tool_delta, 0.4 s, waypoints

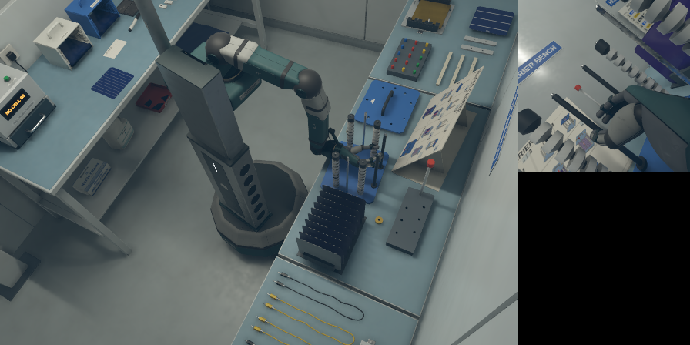R 228 1427 918, 98 -13 14, 14 -3 -99, 23, tips 15 28 124, 24 66 125, 6 66 125. Base. Camera 1564, -14 85 52, 99 16 0

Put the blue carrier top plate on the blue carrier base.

R653487495499497500499t500500500i500500500 B500500500
